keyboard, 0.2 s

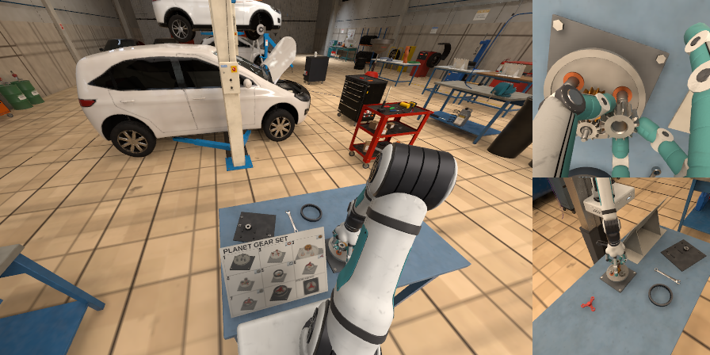R 353 775 449, 0 100 0, -92 0 39, 32, tips 0 -22 146, 91 -30 145, 13 19 146, -16 21 147, -89 -29 145. Base. Camera 883, 0 63 78, 100 0 0

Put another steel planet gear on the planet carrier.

> f7 s3 q3 x15
